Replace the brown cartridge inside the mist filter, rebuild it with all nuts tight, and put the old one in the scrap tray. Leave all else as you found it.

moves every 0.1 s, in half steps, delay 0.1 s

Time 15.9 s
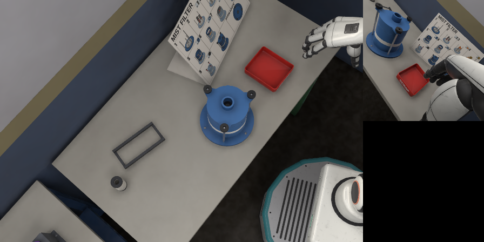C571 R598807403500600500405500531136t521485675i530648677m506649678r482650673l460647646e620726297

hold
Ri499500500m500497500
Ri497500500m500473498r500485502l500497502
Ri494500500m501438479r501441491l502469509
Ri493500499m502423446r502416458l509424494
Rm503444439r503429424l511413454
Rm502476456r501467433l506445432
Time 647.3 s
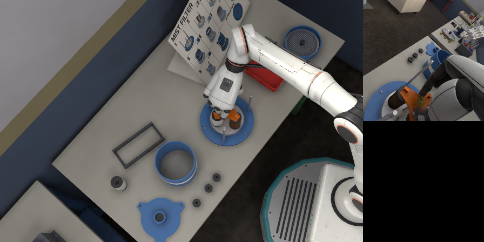C571 R510827368498600501450499413014t522542676i523590678m510564590r486561580l469559572e588739324

Ri499502500m499499507r500497508l500498506
Ri499501500m499497507r500499505l501499504
Rm499501510r500500504l501499508
Rm500500508r500500503
Rm500502505
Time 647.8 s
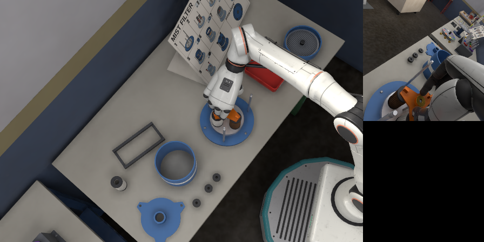C571 R510827368498600501450499413015t522541676i522593678m509561603r486557589l470555582e588739324

Rm500501503r500500503l500500502
Rr500500503
Rr500500503
Rr500500503
hold
Rr500500501
R501498498500508500500
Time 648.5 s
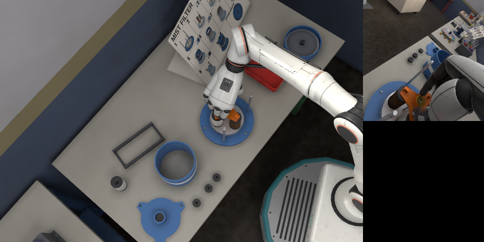C571 R510827368498600501450499413015t522541676i522593678m509562605r486557594l469555584e588739324

R501498498500522500500
R502498499500534500500
R504498499499538502500
R502498499501538502500
R502498499501538502500
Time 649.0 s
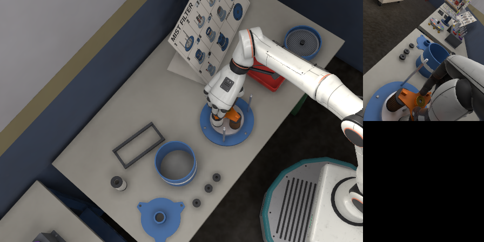C571 R510827368498600500430499429015t522541676i522593678m509562605r486557594l469555584e594735319

R502498499501538502500
R502498499501536502500
R502498499502536501500
R502498499500536500500
R501498496501536502500
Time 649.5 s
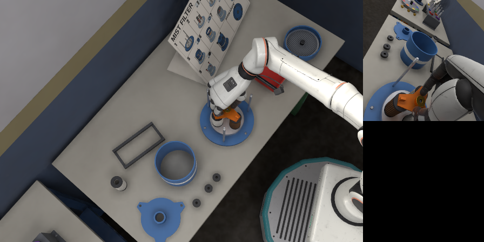C571 R509827368499600501409499458015t522541676i522593678m509562605r486557594l469555584e600730311

R501498496501538502500
R503498497502538501500
R502498499502536501500
R501498498502536501500
R501498498501524502500
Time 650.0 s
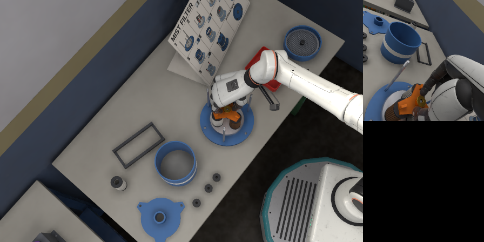C571 R509827368499600501400499493015t522541676i522592678m509562605r486557594l469555584e607727302

hold
hold
R500498500
hold
hold
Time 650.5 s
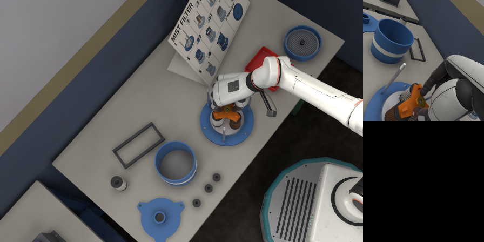C571 R509827368498600502400498500015t522541676i522592678m509562605r486557594l469555584e608727301

hold
Rt500503500i500495500
Rt500504500
Ri500495500
Rt499498500i500494500
Ri500497500
Rt500503499i501496498m500500499r500500499
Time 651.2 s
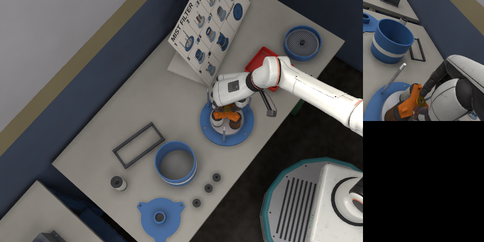C571 R509827368498600502400498500011t521542676i522587679m509562606r486557594l469555584e608727301

Rt500508498i501493497m500500496r500500496l501501497
Rt501511498i502491497m500499495l501501496
Rm500500495r500500496
Rm500500495r500500496l501501496
Rm500500496r500500496
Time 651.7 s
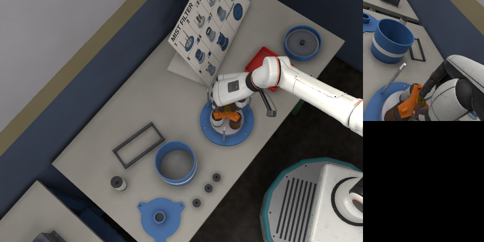C571 R509827368498600502400498500009t521544676i523586678m509562600r486557589l470556581e608727301

Rm500500496r500501496l501501497
Rm500500496r500501496l500501497
hold
Rm500500496r499501496l500501497
Rm500500496l500501497
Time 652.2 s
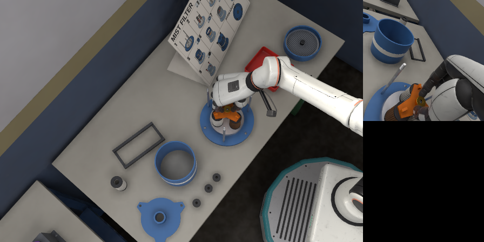C571 R509827368498600502400498500009t521544676i523586678m509563594r486558584l470558576e608727301

hold
Rm500501497r500502498l500501498
hold
hold
Rr499502499
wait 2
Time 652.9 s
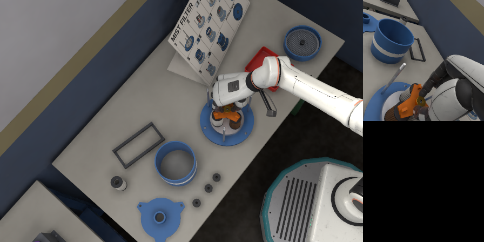C571 R509827368498600502400498500010t521544676i523586678m509564589r485561579l469560572e608727301

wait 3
R502498501500494500500
R502498501500480500500
R502500501500468500500
R502498501500464500500
R502498499501462498500
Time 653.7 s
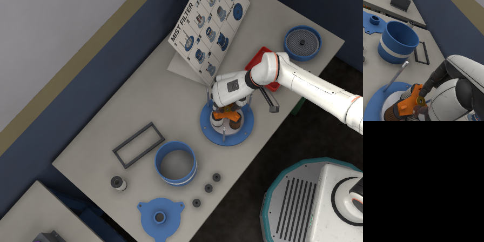C571 R509827368498600502402498482010t522544676i523586678m509564589r485561579l469560572e604728306

R501500498501462498500
R500500500498462499500
R502498501498464499500
R502500501498464499500
R500500500498462499500
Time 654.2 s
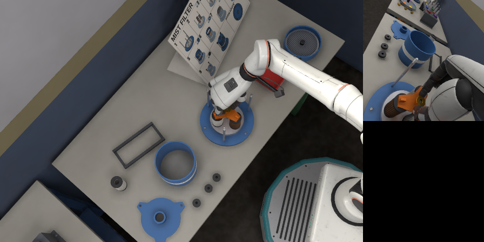C571 R510827368497600502414499449010t523544676i523586678m509564589r485561579l469560572e598732314

R500498500499462498500
R500498500501462498500
R502500501501462498500
R502500501499462498500t498508498i501491497
R500500500499464498500
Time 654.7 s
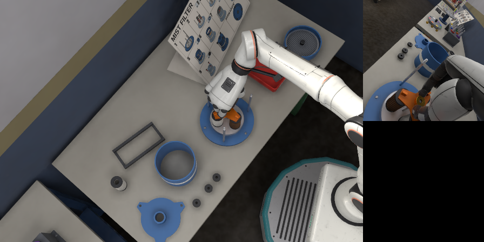C571 R510827368497600501438499421009t523544676i523586678m509564589r485561579l469560572e591737322

R500500500500476500500
hold
R502498499
R502498499499500498500
Rt498505499i501494499
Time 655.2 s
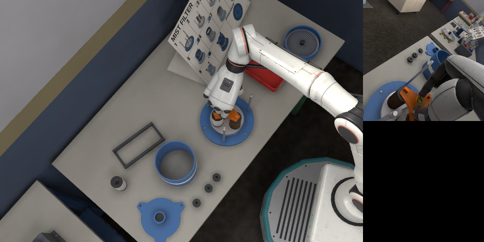C571 R510827368497600501450499413009t522544676i523586678m509564589r485561579l469560572e588739324

Rt498502499i500497499m500500501r500500501l500499501
Rm500500503r500499502l501499502
Rt498503499i500496499m500499504r500498503l501498503
Rm500499504r500499503l501499503
R502496499
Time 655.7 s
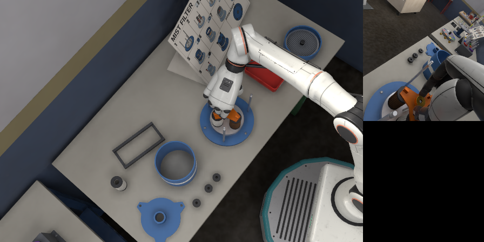C571 R510827368498600500450499413010t521544676i522586678m509563592r485560582l469558574e588739324

hold
R502496499
R502494499
hold
Rt501504500i501495499m500500501r500499501
hold
